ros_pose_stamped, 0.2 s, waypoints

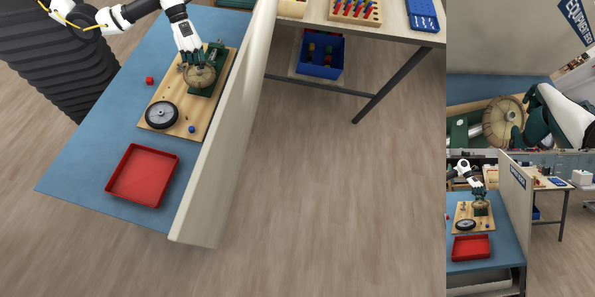R 541 -445 142, 0 0 -100, 21 -98 0, 32, tips 16 12 113, 16 76 108, 6 44 74, -10 40 66, -21 39 60. Base. Camera 465 -1047 647, 12 44 -89, 96 -29 -2
pose: {position: {x: 0.5415, y: -0.4445, z: 0.1421}, orientation: {x: 0.995, y: 0.103, z: -0.001, w: 0.000}}
gripper: {position: 0.0323}
thumb: {thumb_x: 0.0157, thumb_y: 0.0123, thumb_z: 0.1129}
index: {index_x: 0.0161, index_y: 0.0756, index_z: 0.1082}
middle: {middle_x: 0.0063, middle_y: 0.0437, middle_z: 0.0744}
ring: {ring_x: -0.0099, ring_y: 0.0400, ring_z: 0.0659}
little: {little_x: -0.0214, little_y: 0.0394, little_z: 0.0599}
base: {forward: 0.0000, left: 0.0000, turn_left: 0.000}

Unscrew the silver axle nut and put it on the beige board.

pose: {position: {x: 0.5415, y: -0.4445, z: 0.1422}, orientation: {x: 0.995, y: 0.103, z: -0.001, w: 0.000}}
gripper: {position: 0.0164}
thumb: {thumb_x: 0.0167, thumb_y: 0.0243, thumb_z: 0.1069}
index: {index_x: 0.0171, index_y: 0.0636, index_z: 0.1081}
middle: {middle_x: 0.0061, middle_y: 0.0431, middle_z: 0.0742}
ring: {ring_x: -0.0100, ring_y: 0.0399, ring_z: 0.0658}
little: {little_x: -0.0212, little_y: 0.0395, little_z: 0.0600}
base: {forward: 0.0001, left: 0.0000, turn_left: 0.000}
